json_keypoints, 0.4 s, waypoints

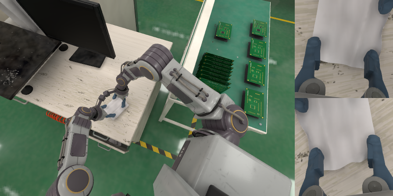R 462 -145 28, 7 46 -88, 99 -15 0, 64. L 473 -65 28, -7 -47 -88, -99 15 0, 64. Base. Camera 191 -46 682, 20 -30 -93, -83 -56 0
{"right": {"points": [454.2, -200.5, 133.9, 420.7, -138.5, 28.1, 503.6, -150.9, 27.8]}, "left": {"points": [482.1, -9.5, 133.6, 431.8, -59.1, 27.9, 514.9, -71.8, 27.7]}, "base": [0.0, 0.0, 0.000]}

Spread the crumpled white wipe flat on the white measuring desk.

{"right": {"points": [441.8, -198.1, 125.7, 408.5, -136.3, 19.8, 491.4, -148.7, 19.6]}, "left": {"points": [470.3, -8.0, 125.5, 420.2, -57.6, 19.7, 503.3, -70.2, 19.7]}, "base": [0.0, 0.1, 0.000]}
